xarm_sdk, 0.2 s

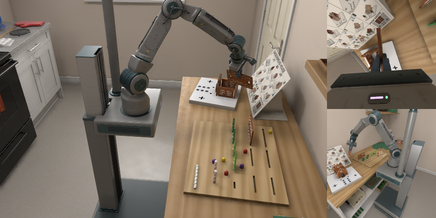R 590 205 255, 20 37 -91, -49 -77 -42, 6. Base. Camera 359 -1272 984, -10 83 -55, 99 11 -1
arm.set_servo_cartesian([589.8, 204.6, 255.0, -155.5, 1.6, -31.7])
arm.set_gripper_position(48)
base.move(0.0, 0.0, 0.0)

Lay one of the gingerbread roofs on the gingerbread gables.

arm.set_servo_cartesian([574.0, 251.1, 261.0, -150.2, 1.7, -25.6])
arm.set_gripper_position(26)
